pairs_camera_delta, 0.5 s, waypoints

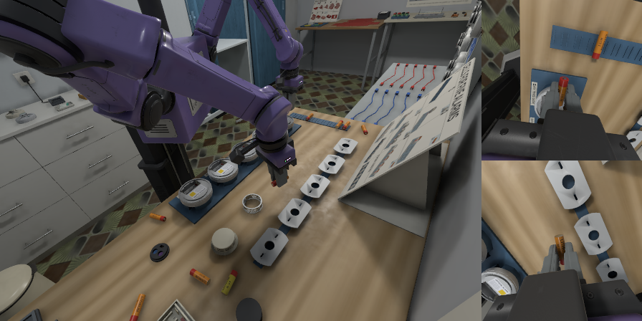R 100 47 563, 23 69 68, 51 52 -69, 13. L 200 -223 888, 14 77 62, 75 33 -57, 13. Base. Camera 485, -13 -77 -62

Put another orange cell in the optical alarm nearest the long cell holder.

R: position x=+0 y=+0 z=+0 rotation rx=-0.1 ry=+0.3 rz=+0.0 grip=-6 | L: position x=-59 y=+30 z=-12 rotation rx=-0.1 ry=+0.0 rz=+0.3 grip=-6 | base forward=+0 left=+0 turn_left=+0.1
